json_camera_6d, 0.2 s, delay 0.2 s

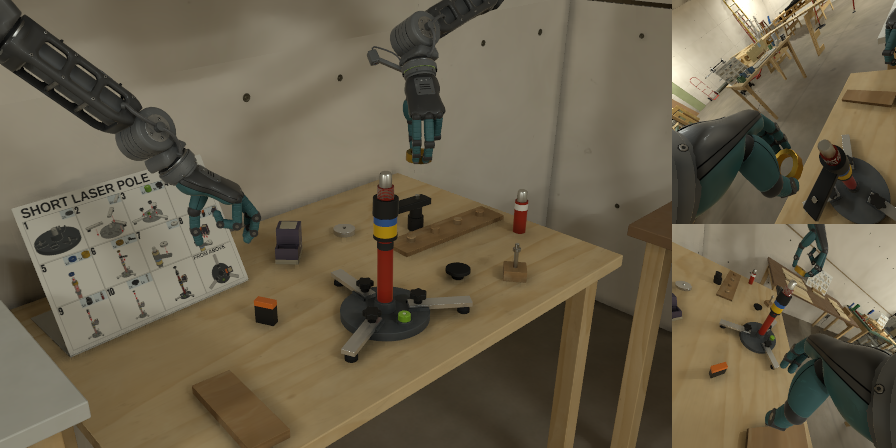R -194 21 1242, 2 91 42, 98 -9 16, 66, tips 15 6 124, 24 87 125, 7 87 125, -10 41 66. L 153 -135 1355, 2 91 42, -13 -42 90, 41, tips 15 -17 124, 24 -72 125, 6 -74 125, -10 -43 56. Base. Camera 805, -2 -91 -42
{"right": {"position": [-0.194, 0.021, 1.242], "rotation": [-0.185, -0.409, 0.894, 0.982, -0.095, 0.160], "gripper": 0.066, "thumb": [0.015, 0.006, 0.124], "index": [0.024, 0.087, 0.125], "middle": [0.007, 0.087, 0.125], "ring": [-0.010, 0.041, 0.066]}, "left": {"position": [0.153, -0.135, 1.355], "rotation": [-0.991, 0.078, -0.112, -0.134, -0.415, 0.900], "gripper": 0.041, "thumb": [0.015, -0.017, 0.124], "index": [0.024, -0.072, 0.125], "middle": [0.006, -0.074, 0.125], "ring": [-0.010, -0.043, 0.056]}, "base": [0.000, 0.000, 0.000]}

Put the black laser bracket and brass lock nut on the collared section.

{"right": {"position": [-0.194, 0.020, 1.242], "rotation": [-0.185, -0.410, 0.893, 0.982, -0.095, 0.160], "gripper": 0.067, "thumb": [0.015, 0.006, 0.124], "index": [0.024, 0.088, 0.125], "middle": [0.007, 0.088, 0.125], "ring": [-0.010, 0.041, 0.066]}, "left": {"position": [0.096, -0.123, 1.344], "rotation": [-0.984, 0.097, -0.152, -0.179, -0.413, 0.893], "gripper": 0.026, "thumb": [0.017, -0.039, 0.120], "index": [0.023, -0.063, 0.123], "middle": [0.006, -0.063, 0.122], "ring": [-0.010, -0.043, 0.056]}, "base": [0.000, 0.000, 0.000]}
